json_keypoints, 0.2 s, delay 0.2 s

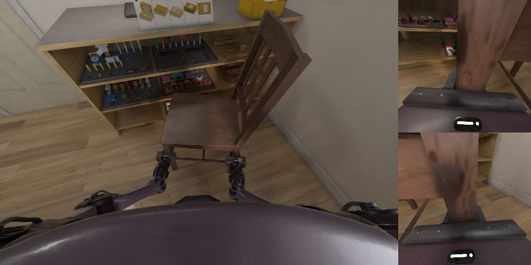R 503 -249 319, 95 -18 -24, -17 -98 8, 34. L 560 167 307, 96 -13 -24, -13 -99 0, 32. Base. Head -3 56. Camera 124 -2 1085, 56 -3 -83, -5 -100 0
{"right": {"points": [388.3, -226.7, 348.3, 507.0, -222.2, 316.8, 498.1, -274.9, 321.3]}, "left": {"points": [444.3, 182.4, 336.3, 556.3, 141.5, 306.9, 563.0, 193.0, 307.0]}, "base": [0.0, 0.0, 0.000], "head": [-0.050, 0.969]}

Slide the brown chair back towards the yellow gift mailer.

{"right": {"points": [388.5, -229.1, 348.9, 504.6, -240.5, 318.7, 501.0, -261.6, 320.5]}, "left": {"points": [444.1, 180.1, 336.5, 558.1, 154.8, 307.0, 560.8, 174.9, 307.0]}, "base": [4.8, -57.6, 0.021]}
